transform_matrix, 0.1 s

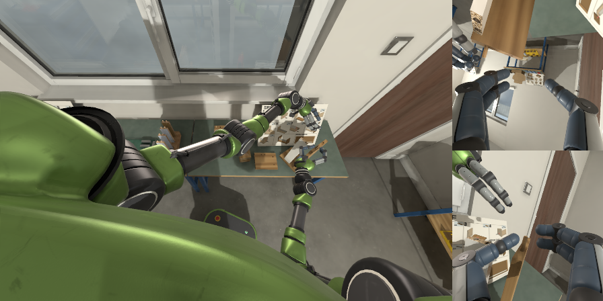R 622 -253 309, 90 -32 29, -41 -84 36, 24, tips 0 -21 129, 12 20 130, -12 20 130. L 740 -215 342, -10 -83 -54, 99 -5 -11, 57, tips 0 37 145, 12 -37 146, -12 -37 146. Base. Camera 94 24 971, 43 19 -88, 40 -92 0
right matrix: -0.125 -0.411 0.903 0.622 0.440 -0.839 -0.321 -0.253 0.889 0.357 0.286 0.309; gripper: 0.024; thumb: 0.000 -0.021 0.129; index: 0.012 0.020 0.130; middle: -0.012 0.020 0.130
left matrix: -0.067 0.993 -0.102 0.740 0.548 -0.049 -0.835 -0.215 -0.834 -0.111 -0.541 0.342; gripper: 0.057; thumb: 0.000 0.037 0.145; index: 0.012 -0.037 0.146; middle: -0.012 -0.037 0.146
base: 0.000 0.000 0.000

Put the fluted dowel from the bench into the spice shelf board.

right matrix: -0.126 -0.412 0.902 0.603 0.440 -0.838 -0.321 -0.245 0.889 0.357 0.288 0.334
left matrix: -0.067 0.993 -0.102 0.740 0.549 -0.049 -0.835 -0.215 -0.833 -0.112 -0.542 0.342; thumb: 0.000 0.038 0.145; index: 0.012 -0.036 0.146; middle: -0.012 -0.036 0.146
